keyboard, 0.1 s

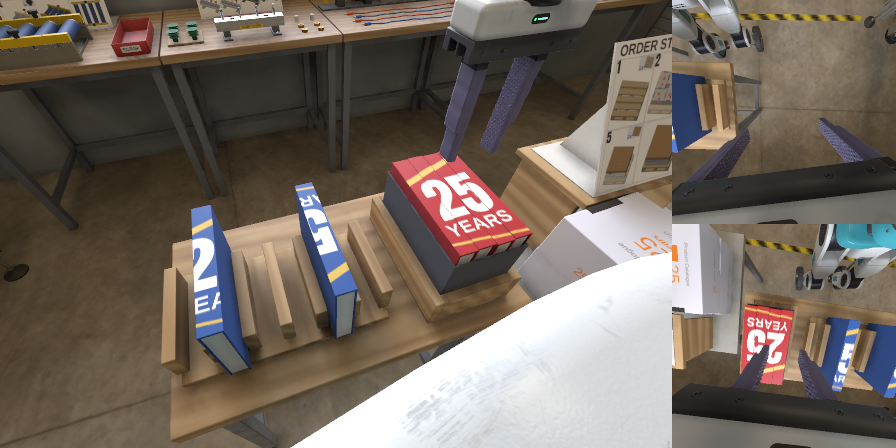R 180 241 346, 0 100 -1, -95 0 -32, 54. L -524 258 140, 0 100 0, -88 0 -47, 128. Base. Head -28 49. Camera 558, 0 76 65, 100 0 0

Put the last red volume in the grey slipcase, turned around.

R> d1 f1
